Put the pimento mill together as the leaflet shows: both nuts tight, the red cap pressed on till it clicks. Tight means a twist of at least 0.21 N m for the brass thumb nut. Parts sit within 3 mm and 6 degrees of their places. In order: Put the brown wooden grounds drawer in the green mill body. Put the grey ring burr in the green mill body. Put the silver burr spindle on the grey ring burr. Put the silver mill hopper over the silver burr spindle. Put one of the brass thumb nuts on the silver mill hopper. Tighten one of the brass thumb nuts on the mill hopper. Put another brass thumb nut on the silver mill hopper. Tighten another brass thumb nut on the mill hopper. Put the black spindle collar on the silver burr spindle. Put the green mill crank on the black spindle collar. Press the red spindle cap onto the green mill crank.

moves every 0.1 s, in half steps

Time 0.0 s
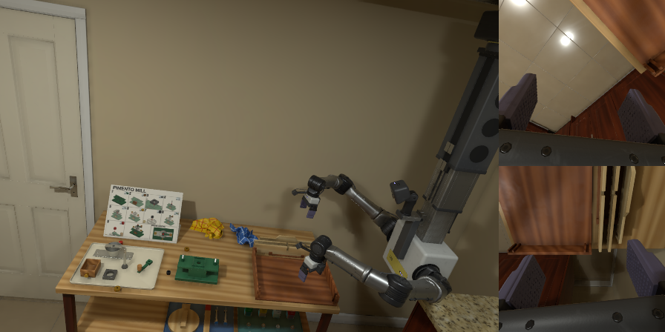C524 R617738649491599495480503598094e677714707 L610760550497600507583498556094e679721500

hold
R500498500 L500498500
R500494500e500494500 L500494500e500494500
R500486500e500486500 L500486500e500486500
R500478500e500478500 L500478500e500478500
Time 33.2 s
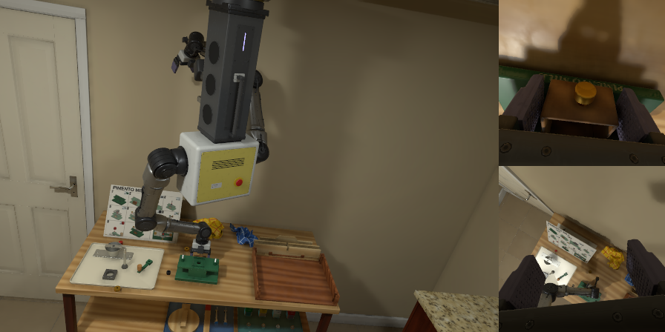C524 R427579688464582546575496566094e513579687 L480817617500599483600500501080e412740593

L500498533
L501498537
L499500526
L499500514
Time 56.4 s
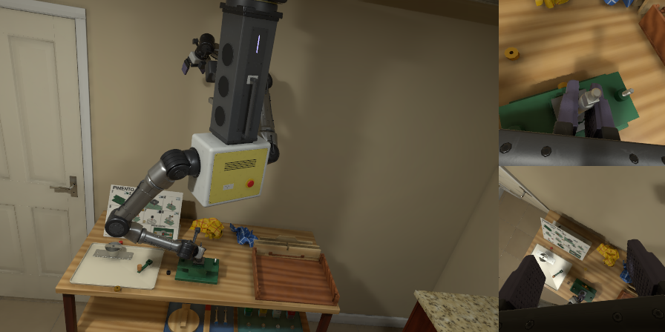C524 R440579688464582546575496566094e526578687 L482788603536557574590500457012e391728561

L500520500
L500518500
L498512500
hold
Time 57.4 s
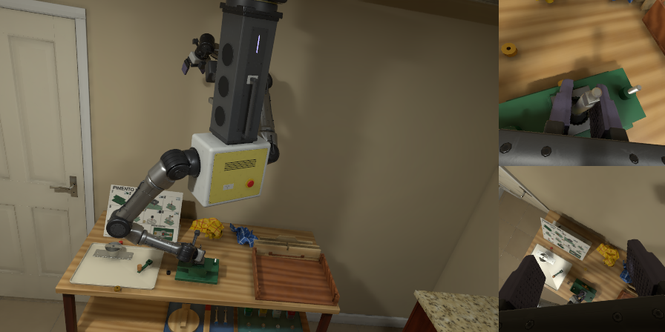C524 R440579688464582546575496566094e526579687 L481792603536557574590500457023e392729561

hold
L500498500
L494478497
L485460493500500500540e475482493
L453458477500496500540
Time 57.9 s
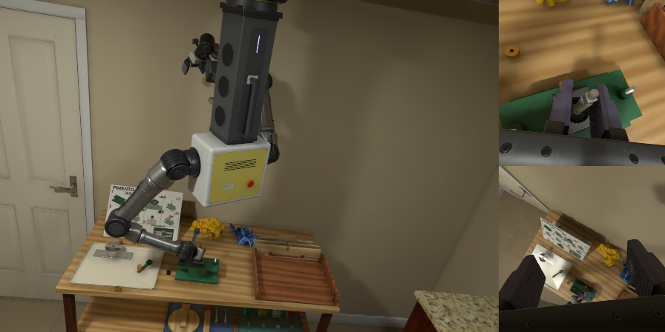C524 R440579688464582546575496566094e526579687 L480788602536557574590500457023e390727560

L423468463500494500540e445446435
L401482451500490500540e444432418
L399490451500488500540e450430430
L399496455502486500540e455432445
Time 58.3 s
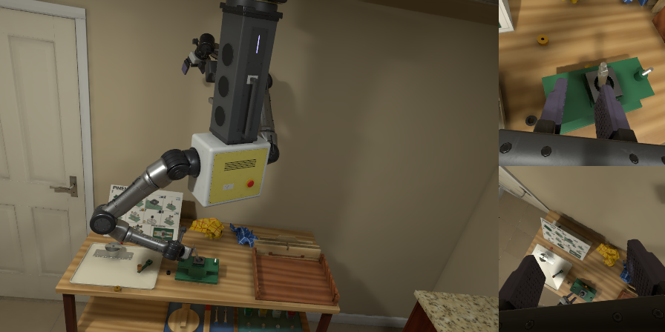C524 R440578688464582546575496566094e526578687 L463783594531557576593500463039e379715547

L396502456502486500540e458434451
L393506464502486500540e465436459
L389506473500486500538e467438467
L386510487500486500500
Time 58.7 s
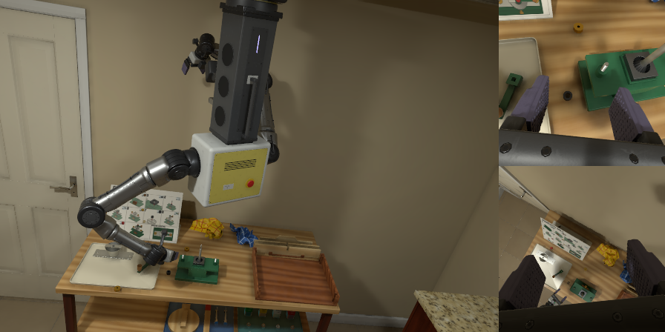C524 R440579688464582546575496566094e526579687 L441783586523557579596500472075e372701538

L388514499500486500500
L390516514502486500500
L392518524500484500500
L395522537500484500500
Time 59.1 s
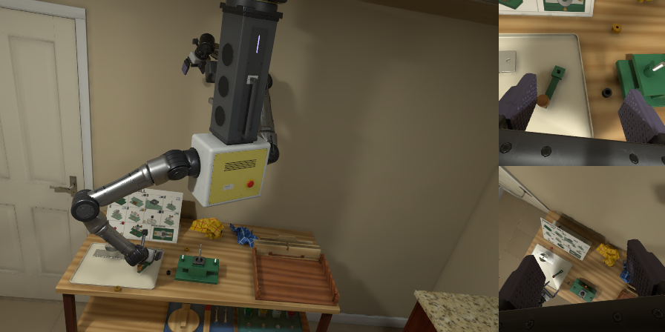C524 R440579688464582546575496566094e526579687 L418787587515557581598500482094e368693535

L399524548500486500500e488490520
L403526551500486500500e489496526
L402524555500486500500e491500529
L403524553500486500500
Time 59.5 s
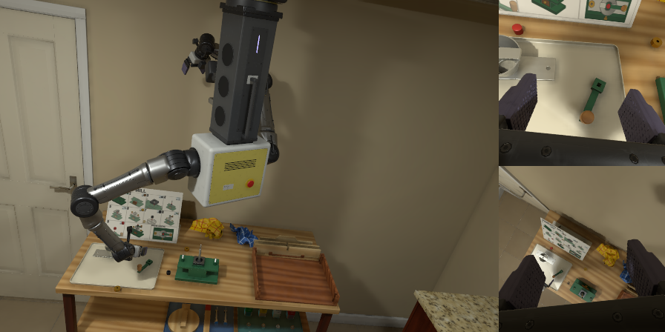C524 R440579688464582546575496566094e526579687 L397792597507556582600499492094e365692540

L402524555500486502500
L405524553500484502500
L407524554500486500500
L414522549500490500500
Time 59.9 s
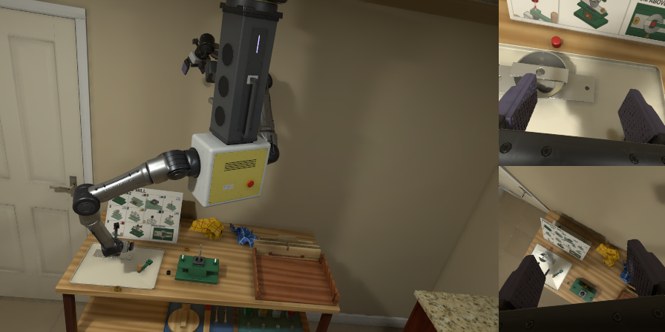C524 R440579688464582546575496566094e526579687 L377797608499556583600499502094e365694546

L425520541500494500500
L445514530e498510534
L464508520
L482504511
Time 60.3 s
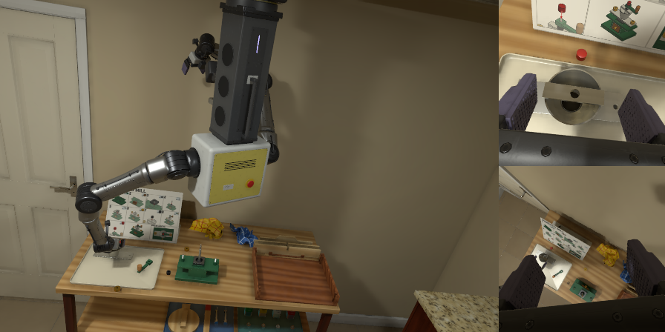C524 R440579688464582546575496566094e526579687 L365800615497556583600499504094e364696553

hold
hold
hold
L501510516
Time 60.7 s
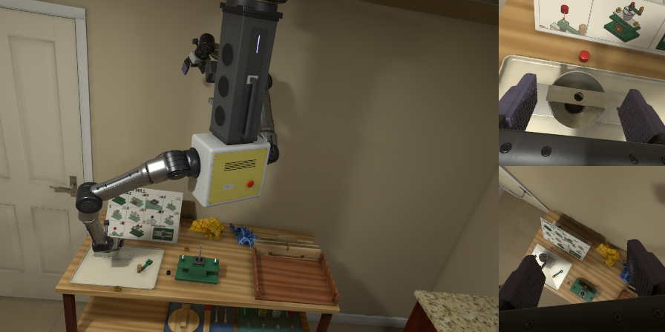C524 R440579688464582546575496566094e526579687 L364800615497556583600499504094e364696553

L500520533500498502500
L502528533
L501532516
L501532504
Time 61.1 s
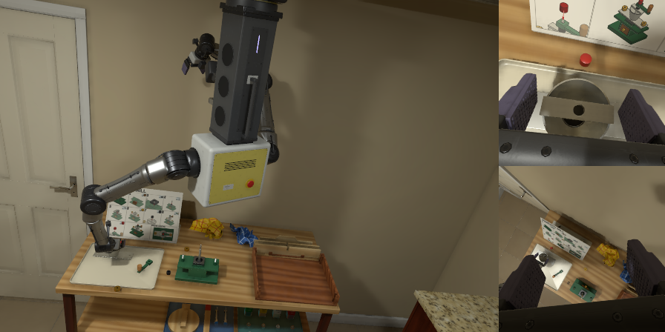C524 R440579688464582546575496566094e526579687 L364806620496556583600500505094e366701558

L502526502
L500514500
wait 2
L500500500500500500460
L500500500500500500460
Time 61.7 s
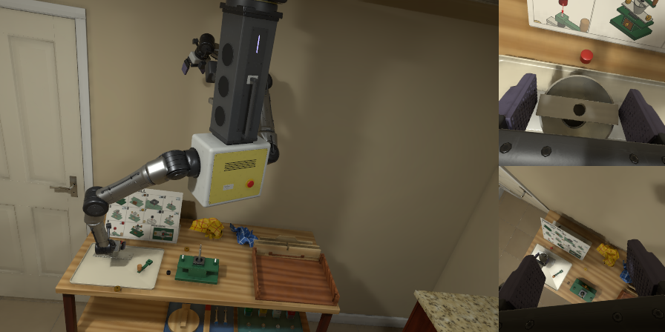C524 R440579688464582546575496566094e526579687 L364809620496556583600500505094e368704560

L500500500500500500460
hold
L500500500500500500460
L500500500500500500490
L500496500500500500490
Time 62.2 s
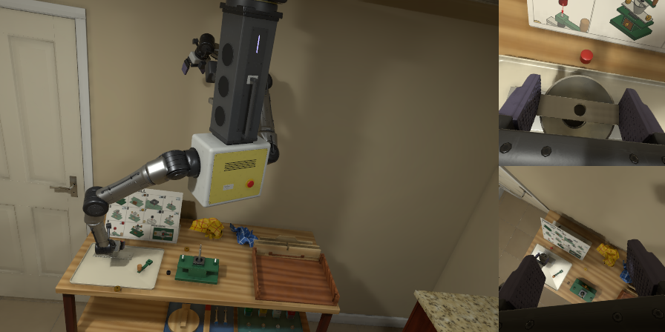C524 R440579688464582546575496566094e526579687 L364809620496556583600500505086e368704560

L500478500500500500490
L498458500
L496452499
L498460500
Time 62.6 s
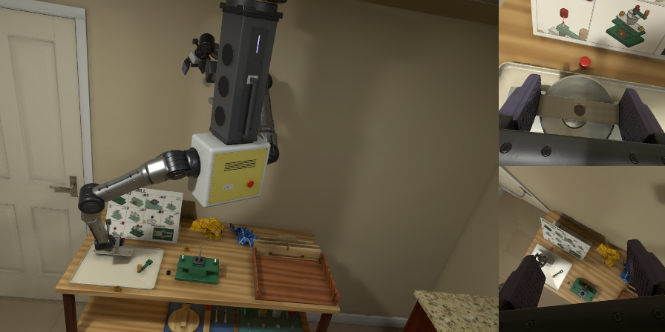C524 R440579688464582546575496566094e526579687 L364801620495556582600500505086e365699556

L502476500
hold
hold
L500498502
L502496498
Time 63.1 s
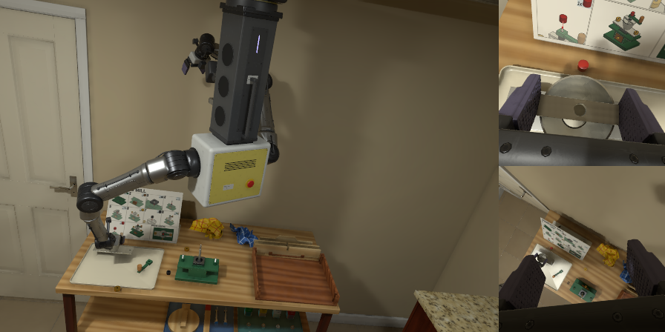C524 R440579688464582546575496566094e526579687 L364799620496556583600500505086e364696555

L520486492
L543476479
L565462467e495474462
L580454462
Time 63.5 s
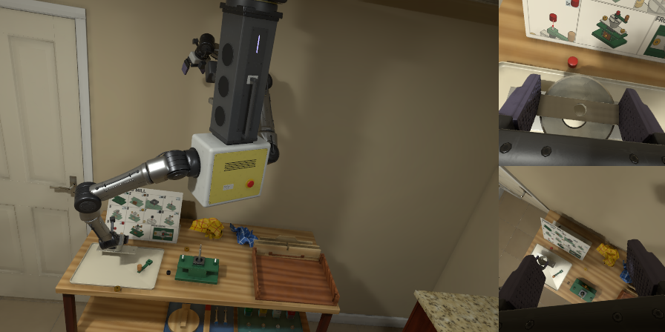C524 R440579688464582546575496566094e526579687 L372795617495556583600501505086e364693549

L587450461500502498500
L589450460
L589448462502504500500
L589448460
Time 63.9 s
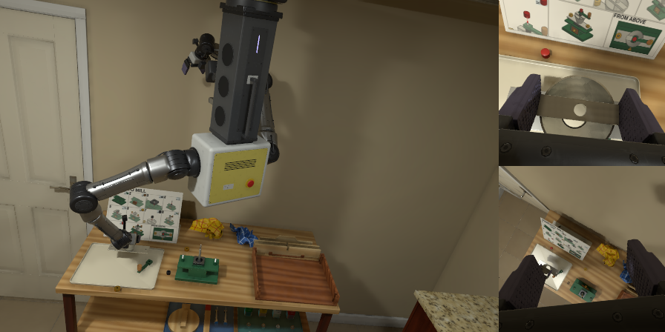C524 R440579688464582546575496566094e526578688 L390784609496556583600500504086e364688540

L589450460
L589450460e502490480
L589450462
L586448463500502500500
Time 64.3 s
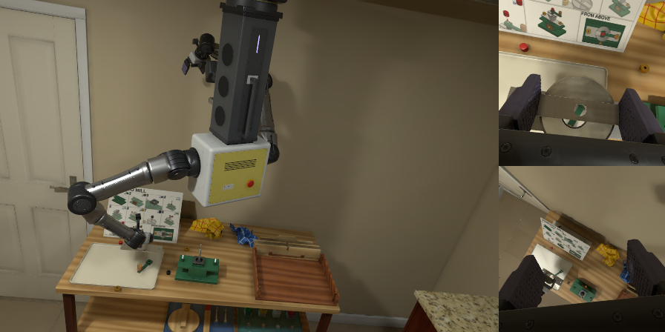C524 R440579688464582546575496566094e526579687 L408774601497556583600501504086e365686535

L589450460
L589450460500502498500
L589450462
L586450463
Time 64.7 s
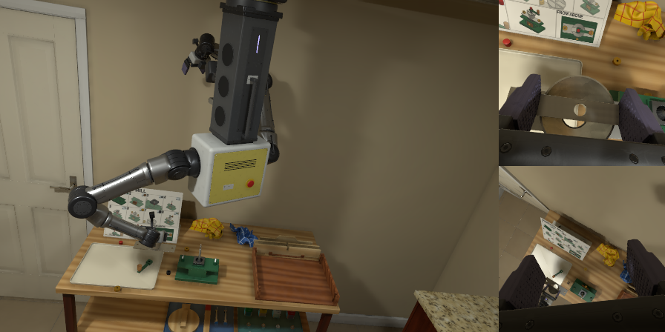C524 R440579688464582546575496566094e526579687 L427764593498556583600500503086e367688532

L580454466502502500500
L567460470
L549472479500502500500
L533482486
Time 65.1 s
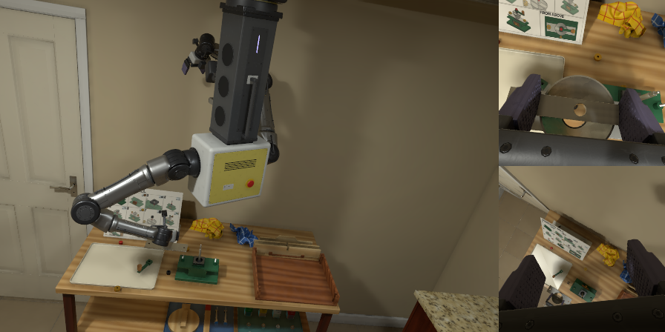C524 R440579688464582546575496566094e526579687 L441755587498556583600501502086e371694530

L516490493e508506489
L507496497
hold
hold
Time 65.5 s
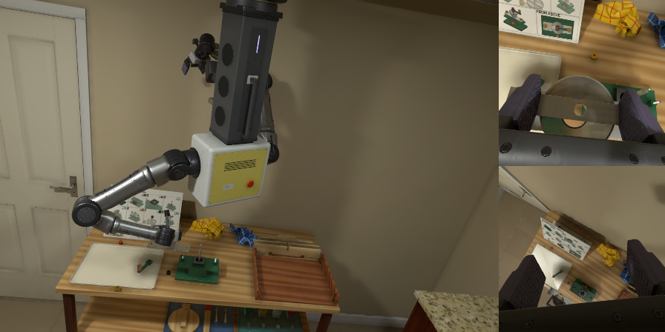C524 R440579688464582546575496566094e526579687 L443754586499556583600501501086e372695529

L524500511
L551500524
L579498537
L592500542
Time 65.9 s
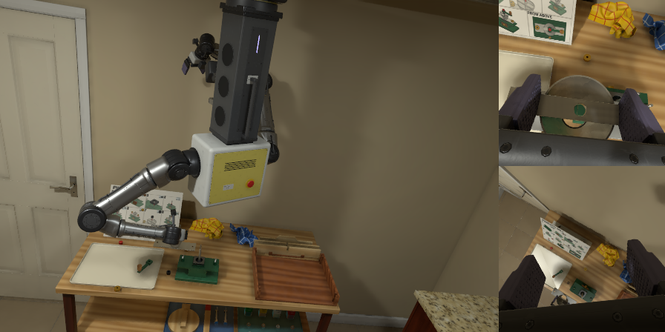C524 R440579688464582546575496566094e526579687 L452754591498556583600501501086e377705533

L601502545500500498500e576608551
L601508547e583600554
L594518544e584586550
L584532538e581572544
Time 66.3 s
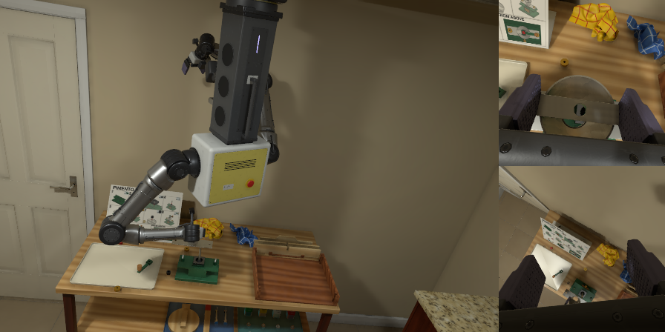C524 R440578688464582546575496566094e526579687 L472757600499556583600500502086e393726543

L558548527
L530560514
L507564503
L500562498
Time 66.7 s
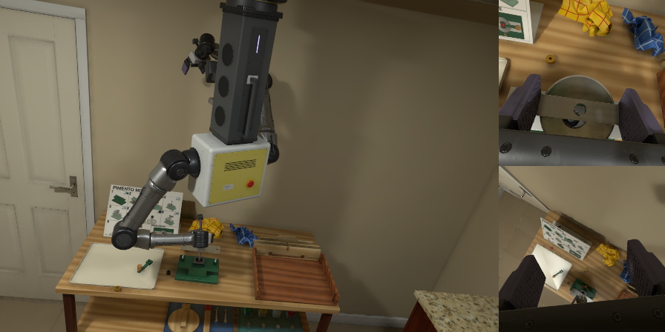C524 R440579688464582546575496566094e526579687 L480768604499556583600500502086e402733548

L498552500
L500538498
L500520500
hold
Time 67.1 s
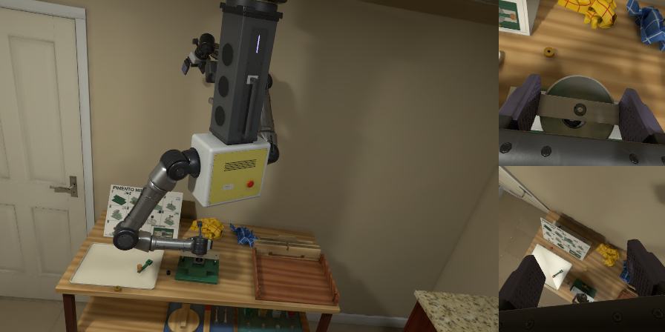C524 R440579688464582546575496566094e526579687 L480777604499556583600500502086e403733548

hold
hold
L500506498
L500512498
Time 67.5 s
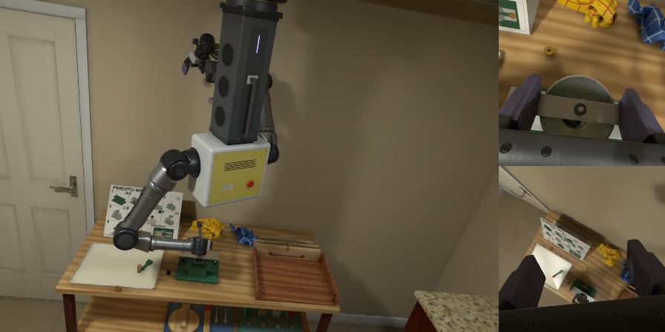C524 R440579688464582546575496566094e526579687 L480778604499556583600500501086e403733548

L500510498
hold
L498506500
L500512500e500502508
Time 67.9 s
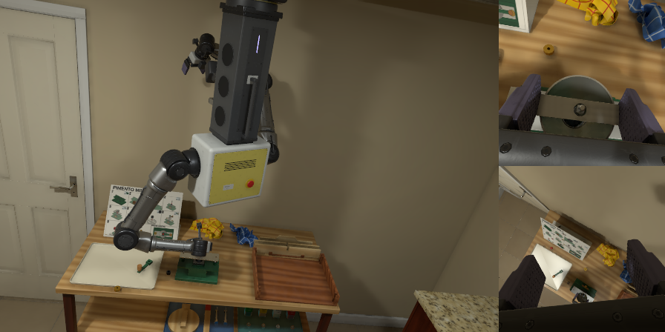C524 R440579688464582546575496566094e526579687 L480779604499556583600500501086e403734548

L500520500e504502511
L500524500
L500526500
L500522500
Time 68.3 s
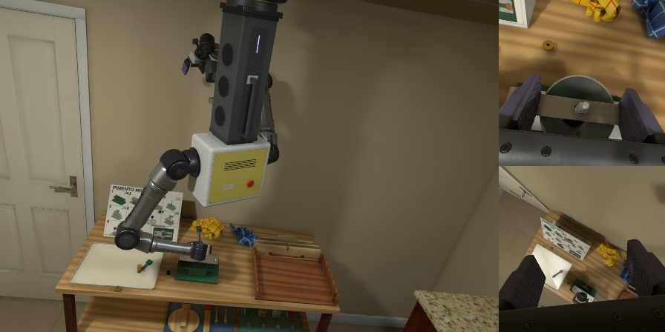C524 R440579688464582546575496566094e526578687 L480784604499556583600500501086e404734550

L502512498
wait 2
L500500500500500500500
L500500500500500500514
hold
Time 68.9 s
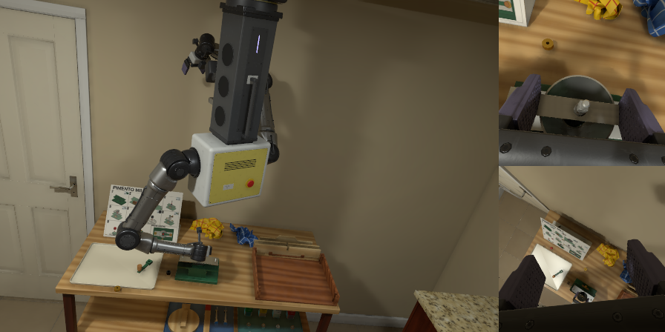C524 R440579688464582546575496566094e526579687 L480785604499556583600500501086e405735550

hold
hold
L500496500
L500478500
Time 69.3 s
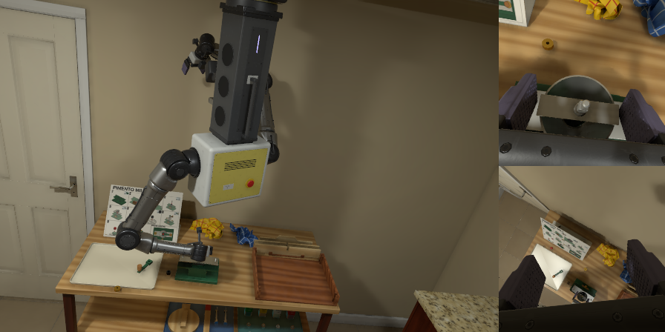C524 R440579688464582546575496566094e526579687 L480785604499556583600500501094e405734550

L497454504497496495500
L488432518487480473500
L479424535475462450460e478488496
L468446553465444436460e483494505
